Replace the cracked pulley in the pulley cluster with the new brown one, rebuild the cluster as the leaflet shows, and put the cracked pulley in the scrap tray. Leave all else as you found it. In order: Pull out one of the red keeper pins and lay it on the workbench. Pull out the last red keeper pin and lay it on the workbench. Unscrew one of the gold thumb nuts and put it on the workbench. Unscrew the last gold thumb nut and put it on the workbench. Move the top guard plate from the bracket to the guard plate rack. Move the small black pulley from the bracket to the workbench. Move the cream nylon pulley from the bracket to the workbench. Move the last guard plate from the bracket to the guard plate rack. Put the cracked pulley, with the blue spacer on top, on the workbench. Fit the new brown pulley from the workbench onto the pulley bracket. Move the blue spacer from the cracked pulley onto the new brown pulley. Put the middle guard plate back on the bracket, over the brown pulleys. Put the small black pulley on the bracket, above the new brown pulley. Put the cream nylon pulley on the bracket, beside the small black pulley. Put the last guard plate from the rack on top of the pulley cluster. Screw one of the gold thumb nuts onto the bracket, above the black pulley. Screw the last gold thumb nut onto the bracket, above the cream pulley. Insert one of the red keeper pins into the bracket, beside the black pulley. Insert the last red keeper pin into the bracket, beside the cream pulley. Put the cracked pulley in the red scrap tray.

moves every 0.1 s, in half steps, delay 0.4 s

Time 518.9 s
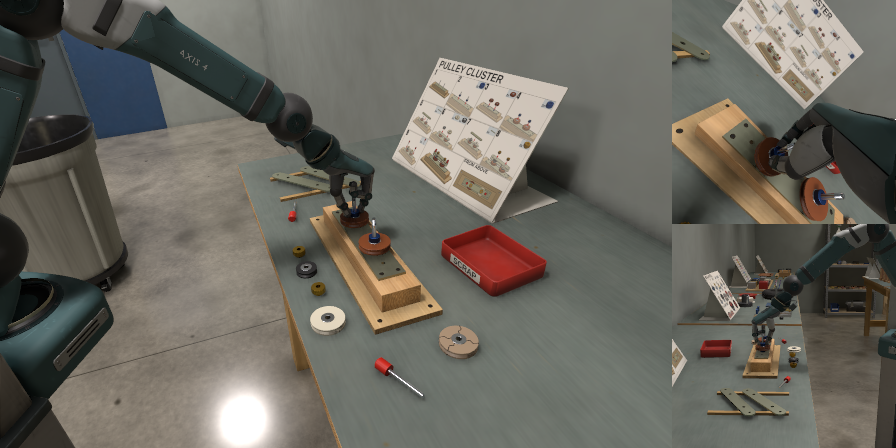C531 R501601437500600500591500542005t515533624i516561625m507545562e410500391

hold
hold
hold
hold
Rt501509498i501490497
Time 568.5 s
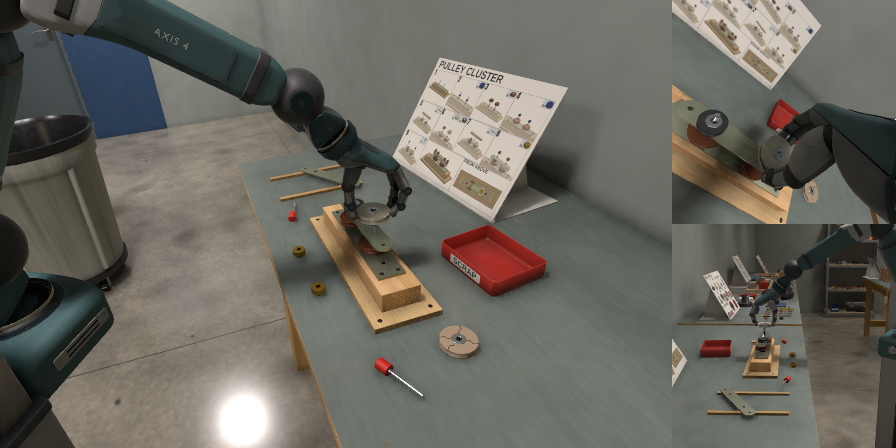C531 R510589413500600500597500526050t515512624i521577625m504577625e407496382

hold
R501502502t500517498
hold
R499504503
R499506503
R500506500
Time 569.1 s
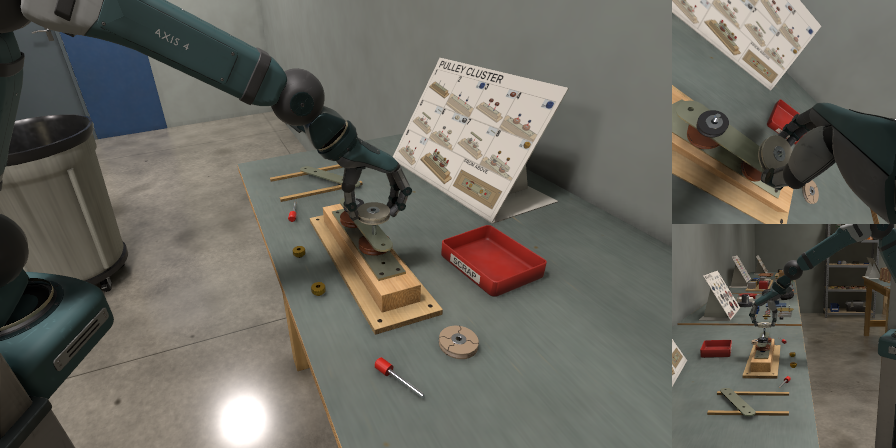C531 R510589414500600500597500526050t515512624i521577625m504577625e407496382

R499504498
R500506500
R500504500
R500506500
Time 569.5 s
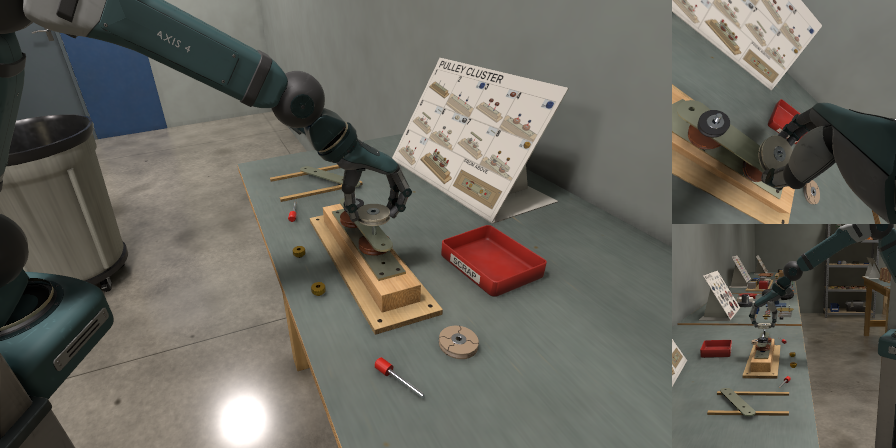C531 R510590414500600500597500526050t515512624i521577625m504577625e407497382

R500506500
R500508500
R500508500
R502510499
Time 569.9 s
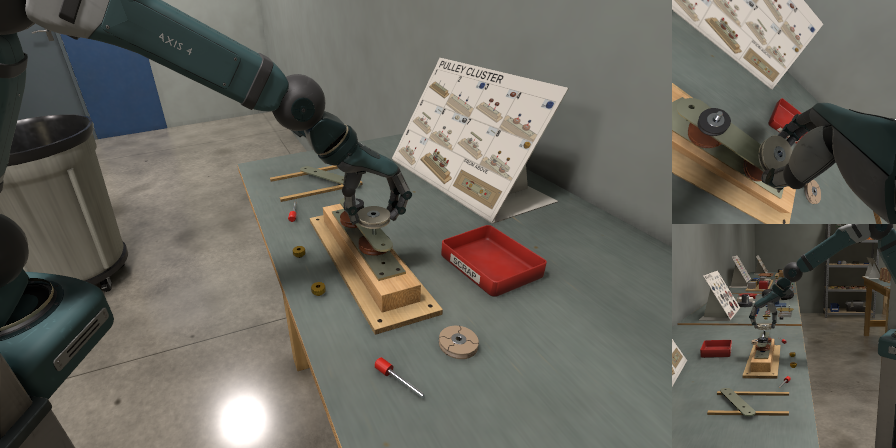C531 R510591414500600500597500526050t515512624i521577625m504577625e408497383

R502510499
R500512500
R500512500
R501512502
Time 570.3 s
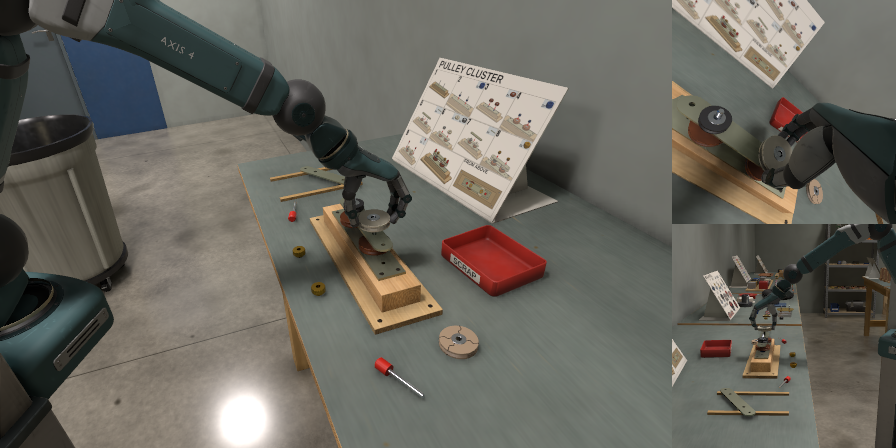C531 R510593414500600500597500526050t515512624i521577625m504577625e408497383

R501510502
R498508501
R498506501
R500506500
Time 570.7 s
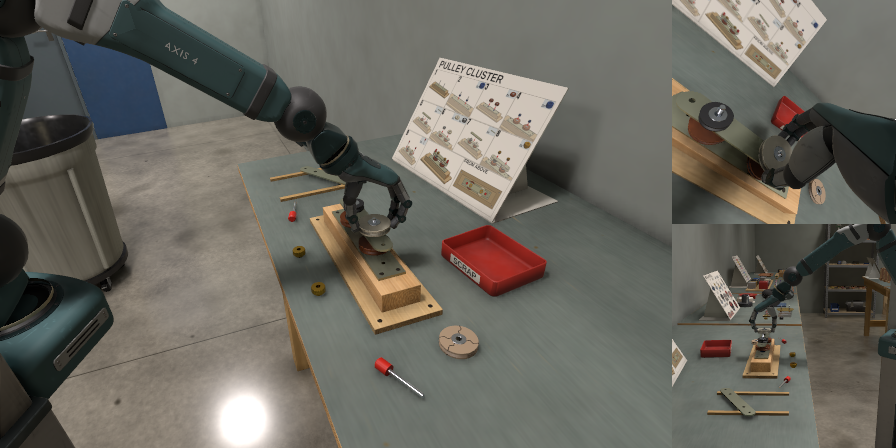C531 R510595414500600500597500526050t515512624i521577625m504577625e410498383

R500504500
R500504500
R500504500
R500504500
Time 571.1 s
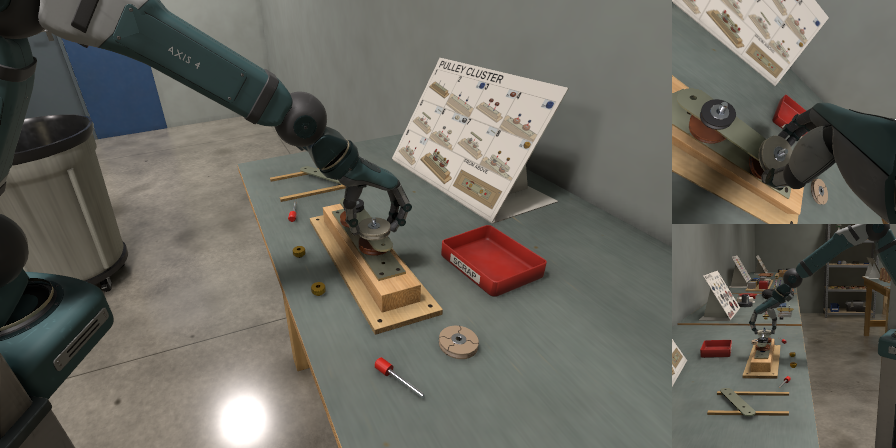C531 R510597414500600500597500526050t515512624i521577625m504577625e411498383

R500504500
hold
R500500500
hold
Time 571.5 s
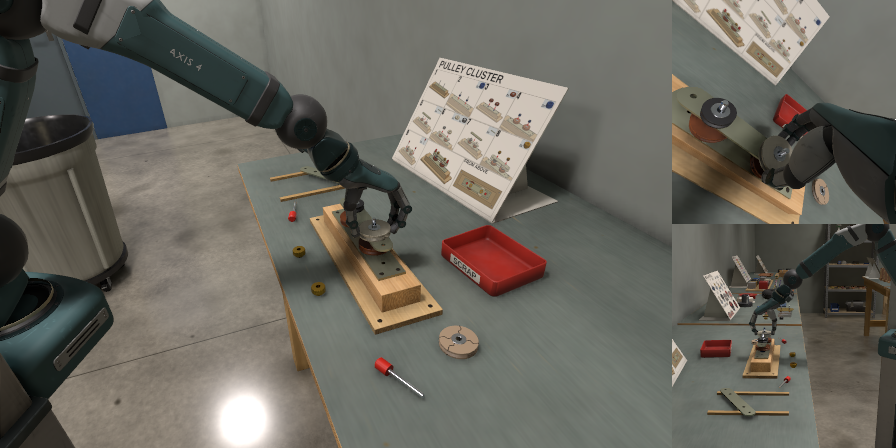C531 R510598414500600500597500526050t515512624i521577625m504577625e411498383

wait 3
Rt502517498i499489499m501493498
Rt502516498i499490499m501494498
Rt501507500i500496500m500497500
Rt499500500i500501500m500501500
Rt499497500i500503500m500503500
Rt499496500i500504500m500505500
Rt500489500i500513500m500515500
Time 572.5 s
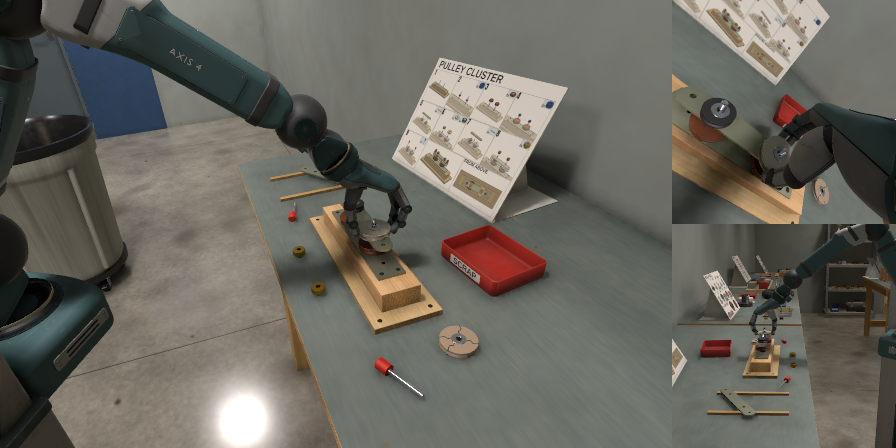C531 R510598414500600500597500526050t515512624i521577625m504577625e411498383

Rt500491500m500513500
Rt501495500i500508500m500508500
Rt501500500
hold
Rt500501500
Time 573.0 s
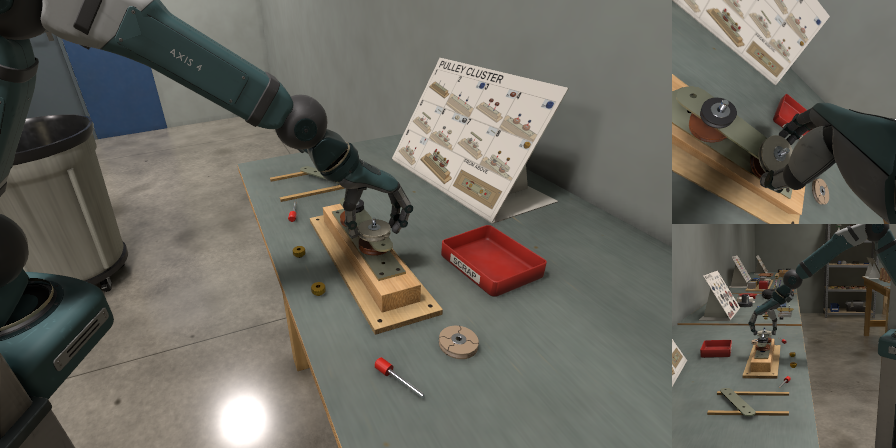C531 R510598414500600500597500526062t514506625i521583626m504583626e411498383

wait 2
R499482498
R499462498t500505500i500497500m501498500
R497446499t500502500i500498500
R496446505t500505500i500497500
R494452522500496500500t500501500i500500499
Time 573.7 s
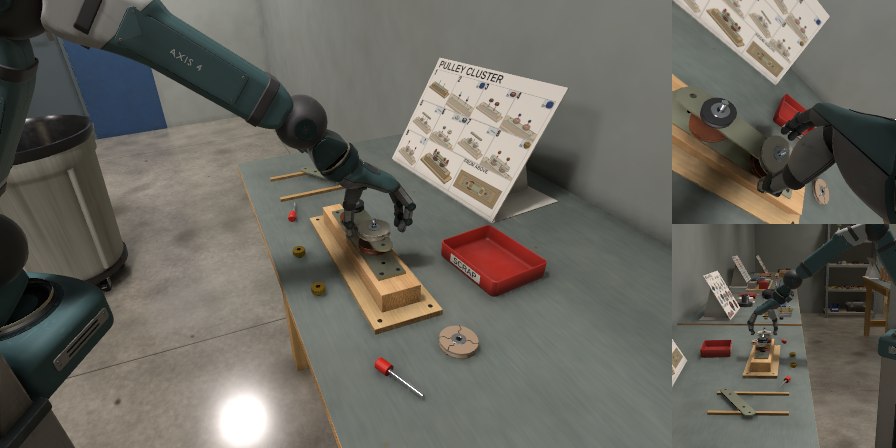C531 R510598414500600500597500526074t515502625i521591626m504591626e411498383

R490464540500492500500t500499500i500501500
R485478556500488500500i500501500
R484492566500486500500
R481502572500486500500
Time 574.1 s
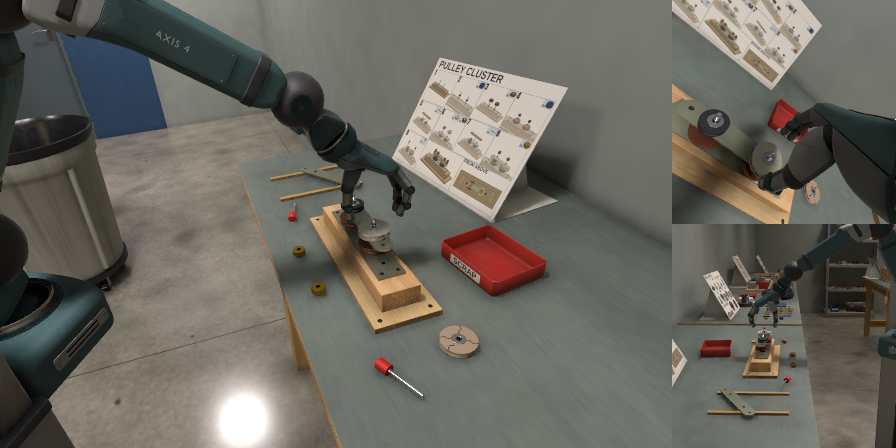C531 R509588414500600500597500526069t515505625i521589626m504590626e406496382

R480506575500486500500
R479504578500484500500
R479502582500484500500
R479502585502484499500
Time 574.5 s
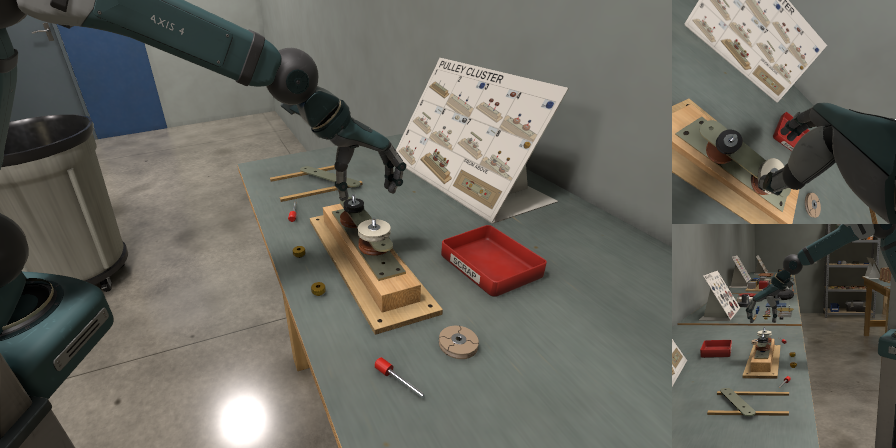C531 R507583424500600500594500533070t515504625i521590625m505590626e404496384

R478502588502484499500
R477500590500484500500
R476502593501484502500
R476506593500484500500
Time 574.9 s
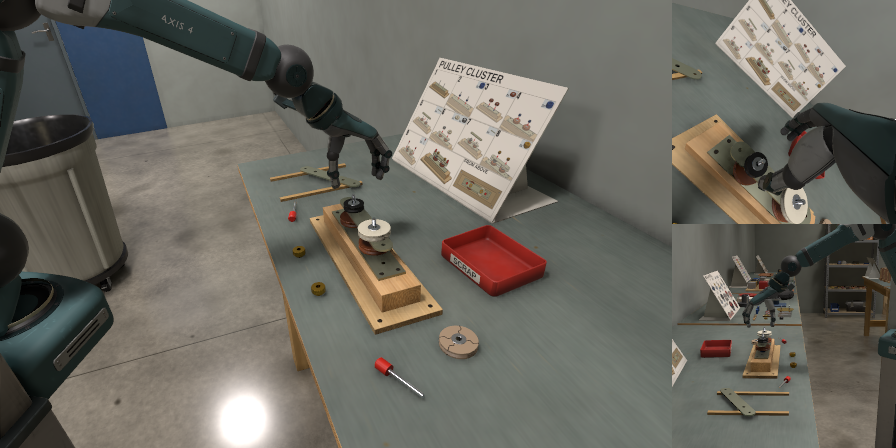C531 R503584439500600500590500543070t515504625i521590625m505590626e405497389

R477510590502484499500
R476516589502486499500
R478522588500486500500
R480526589500486500500
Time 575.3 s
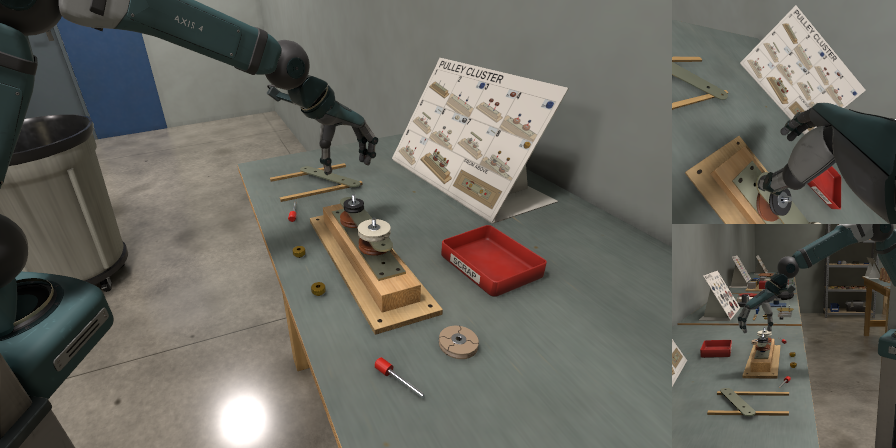C531 R498584457500600500584500554070t515504625i521590625m505590626e407499395

R481526590502488499500
R482526588502488499500
R485526584502488499500
R485526579500488500500
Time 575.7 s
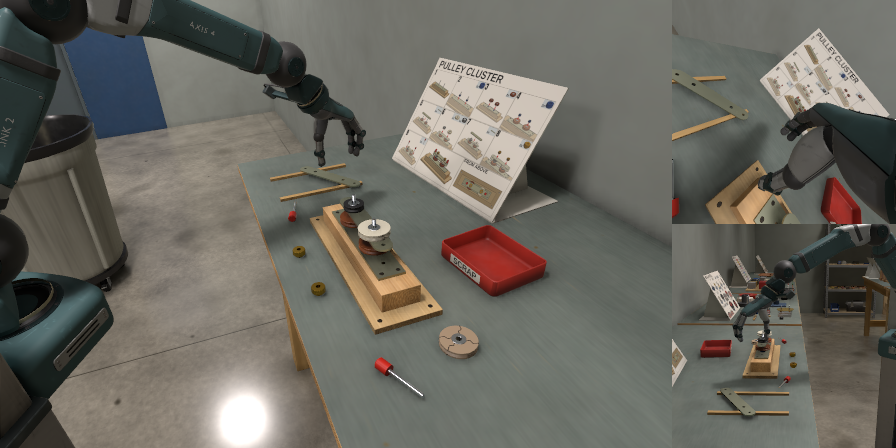C531 R494588475500600500578500563070t515504625i521590625m505590626e410503403

R484526578500490500500
R484528575502490499500
R485528572502492499500
R486526570502492499500
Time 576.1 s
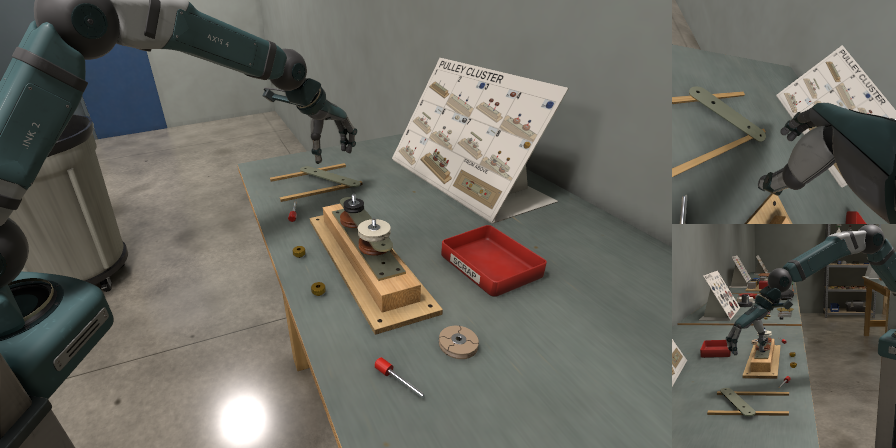C531 R491593493500600500572500569070t515504625i521590625m505590626e413510412

R486526565500492500500
R491532553500494500500
R494542542502494499500
R496548525
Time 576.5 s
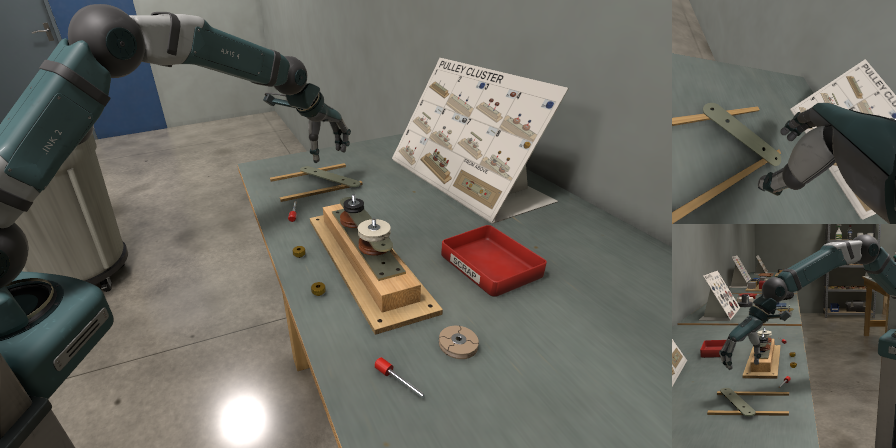C531 R488599508500600500567500574070t515504625i521590625m505590626e416518421

R497550511
R498550501
R502546499500500500500
R502530499
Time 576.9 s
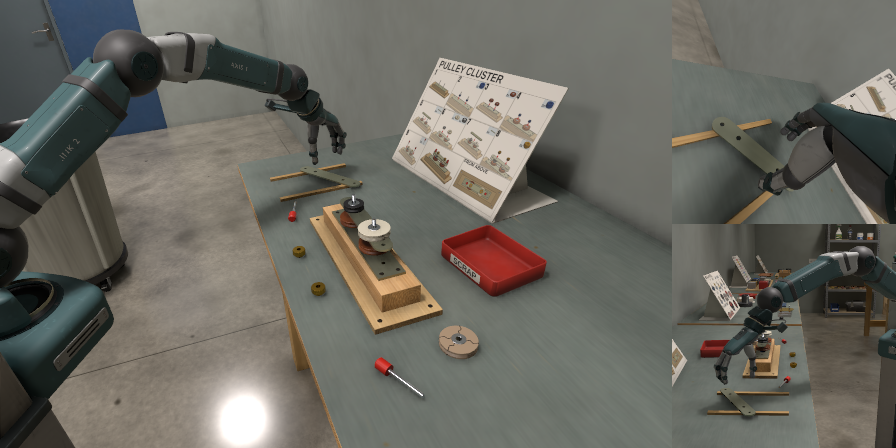C531 R486607520500600500563500578070t515504625i521590625m505590626e418529430

hold
hold
hold
Rt500505500i500494500m500494500
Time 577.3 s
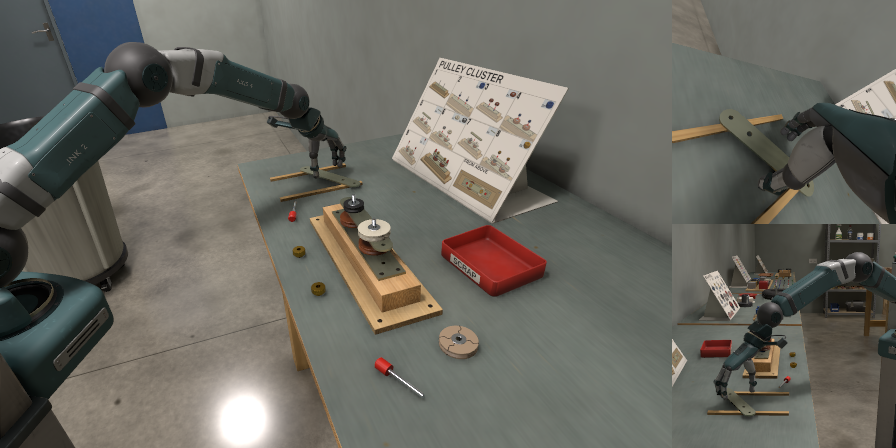C531 R486617521500600500563500578070t515504625i521590625m505590626e419533431

R501502502t500501500i500499500m500499500
R502504503501502502500t500507500i500496500m500498499
R503504505t500504500i500495500m500495500
R505504504501502502500i500495500m500495500
R504506503503504501500t500504500i500495500m500495500
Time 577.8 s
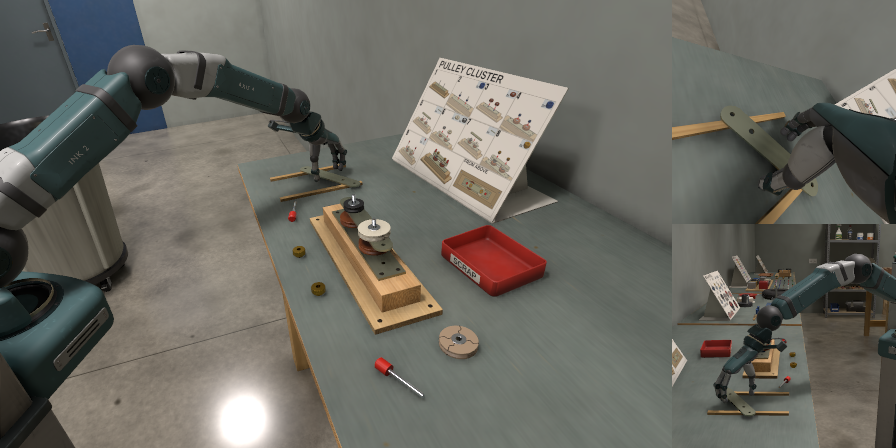C531 R486617521500600500563500578068t515505625i521588625m505588626e419533431

R504508503i500497500m499496500
R501508502501502502500t500501500i500499500m499499500
R501506502t500506500i500495500m500497500
R500506500t500499500i500499500m500499500
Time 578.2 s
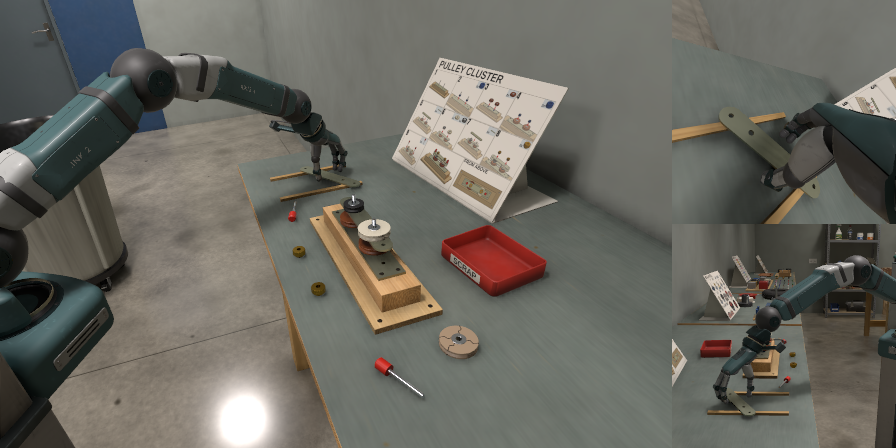C531 R486618521499600501564500577058t515510625i521582625m505583625e420534432

R500506500t500506499i500496499m500497499
Rt500499500i500502500m500501500
Rm500501500
hold
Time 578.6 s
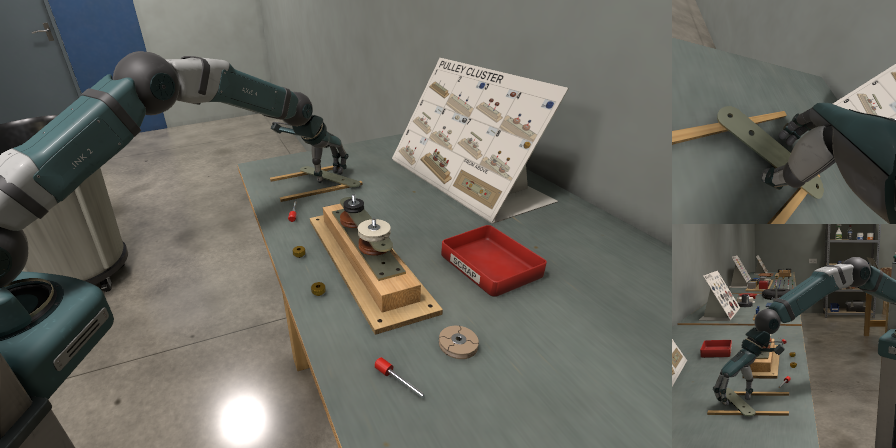C531 R487620522498600501565500576051t515513625i521579625m504580625e420535432

hold
Rt500505500i500495500m500495500
hold
Rt500505500i500495500m500495500
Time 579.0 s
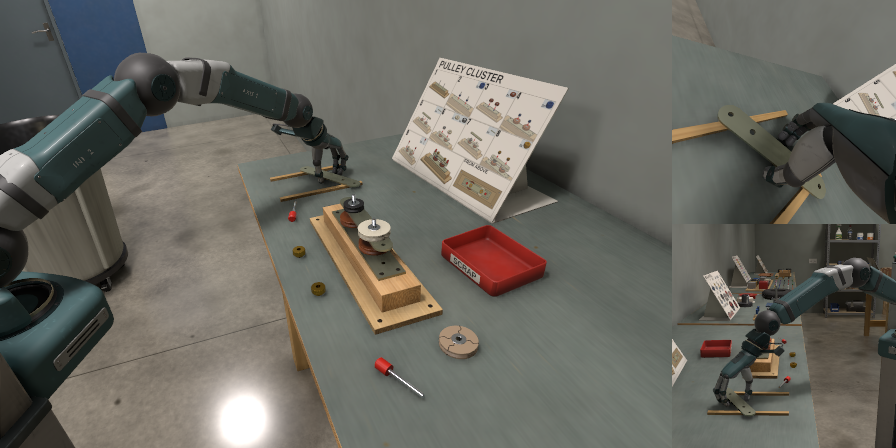C531 R487620522498600502565500576050t515515625i521579625m504580625e420536433

Rt500505500i500495500m500495500
Rt500504500i500495500m500495500
Rt500505500i500495500m500495500
Rt500505500i500495500m500495500
Rt500502500i500495500m500495500
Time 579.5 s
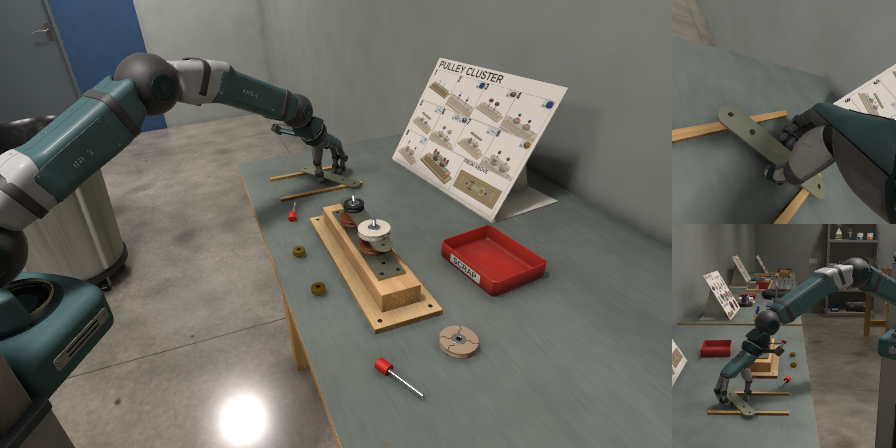C531 R487620522498600502565500576041t515519625i521575625m504575625e420536433

Rt500505498i500497499m500499499
Rt501515496i500492497m500497498
Rt502524493i499488496m500495498
Rt502524493i499486496m500493498
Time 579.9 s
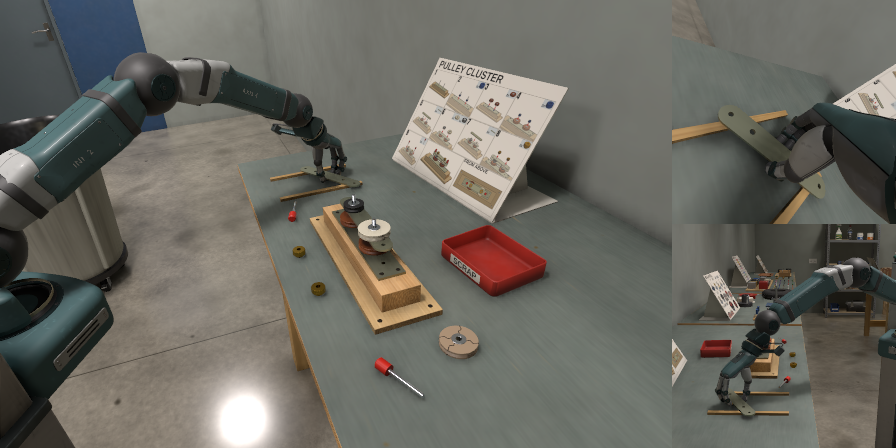C531 R487620522498600502565500576031t516523625i521569626m504569626e420536433

Ri499485496
Rm501492498
hold
hold
hold
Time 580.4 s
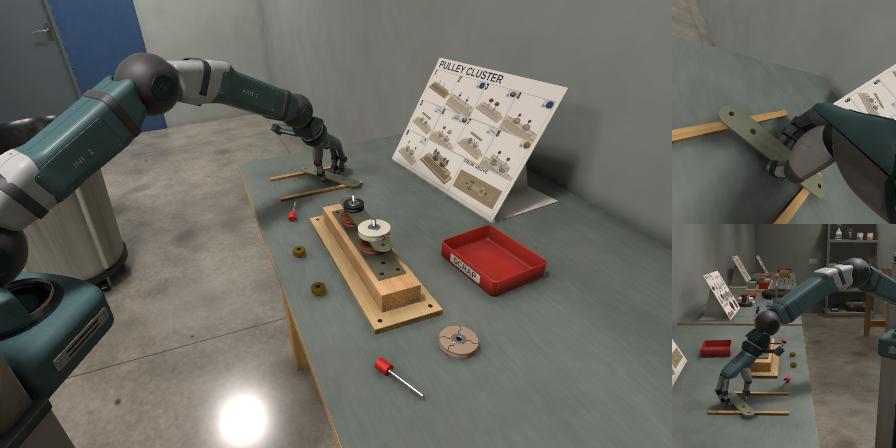C531 R487620522498600502565500576029t516525624i521568625m504569625e420536433

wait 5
R500498500
R500494500
R500488500
R502484499
R502478499
R500474500
R499480498
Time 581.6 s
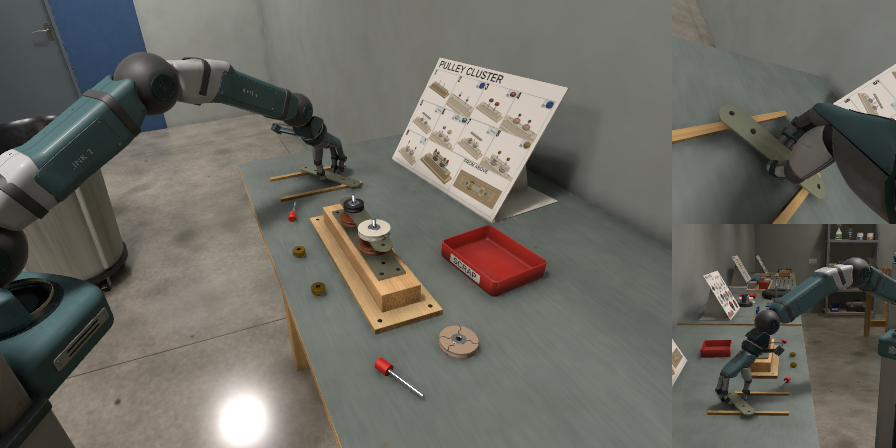C531 R487620522498600501565500576028t516525624i521568625m505569625e420536433

hold
R500500500
hold
R500496500
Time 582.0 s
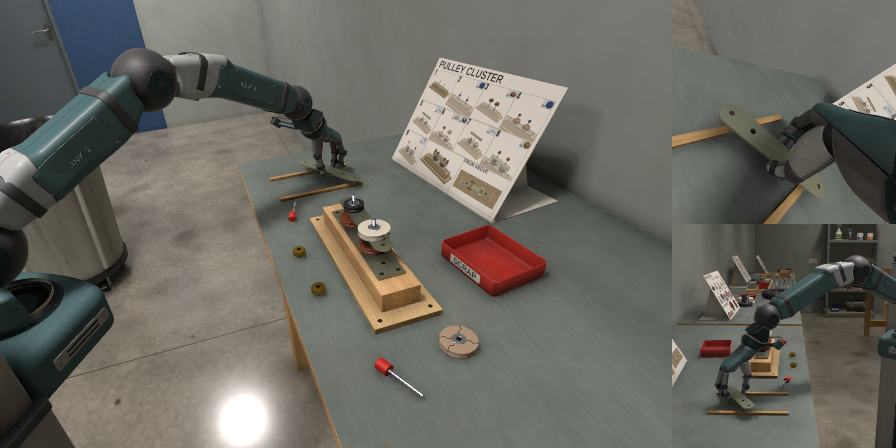C531 R487615522498600502565500576028t516525624i521568625m505569625e420534432

R501480497
R501462493
R498452492
R496448489500500500500
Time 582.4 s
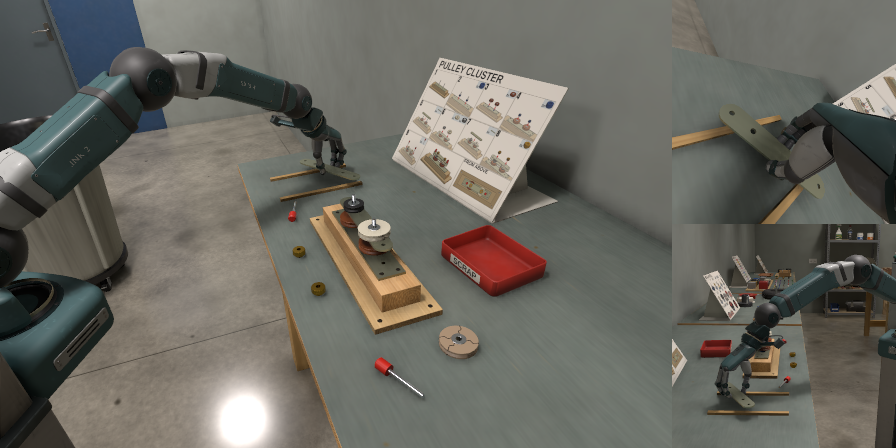C531 R487615522498600501565500576028t516525624i521568625m505569625e419533432

R497448479
R502450467500502500500
R506456453500504500500
R509462442500506500500
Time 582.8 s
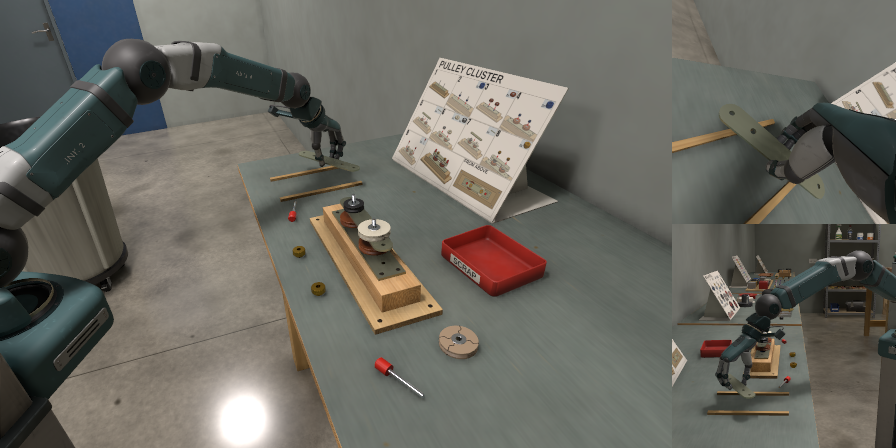C531 R487607521498600502565500576028t516525624i521568625m505569625e418530430

R509466433498508501500
R510468428498508501500
R511468425500510500500
R512466423500510500500
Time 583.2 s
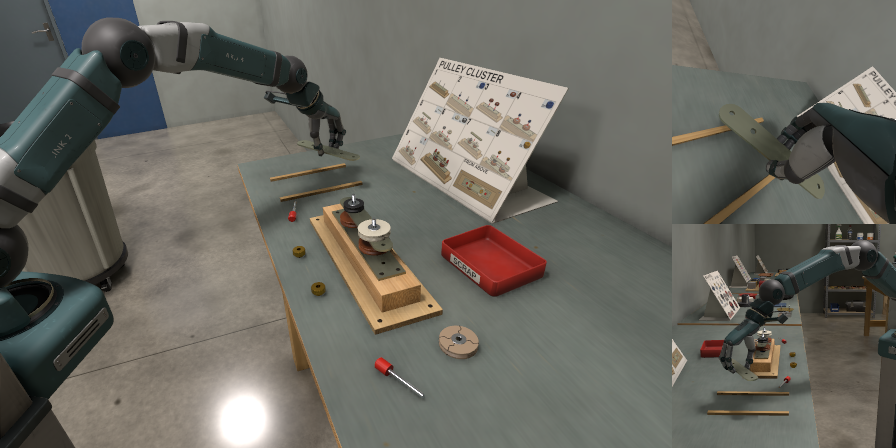C531 R487598513499600502567499574028t516525624i521568625m505569625e416522425

R510466423498510501500
R514470426498510501500t502522494i500485496m499492497
R516476422498512501500
R518482417500514500500
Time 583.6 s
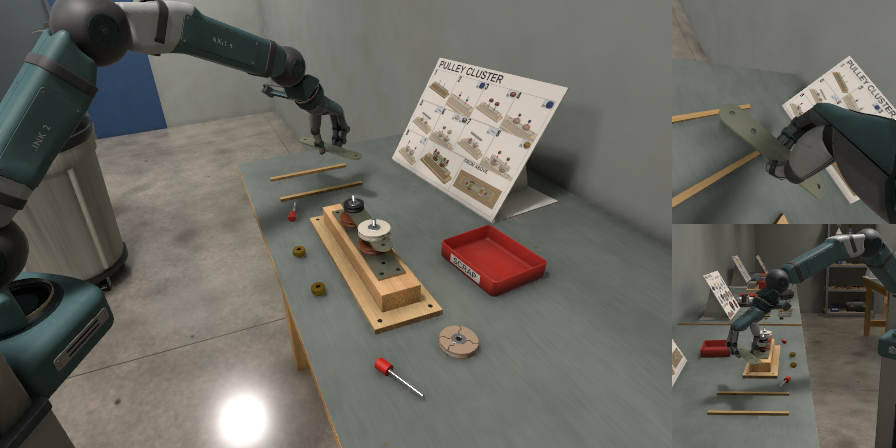C531 R489591498499600502572499570028t516525624i521568625m505569625e413512416

R519490414500514500500
R520496413498514501500
R520500413498514501500
R519500414498514501500
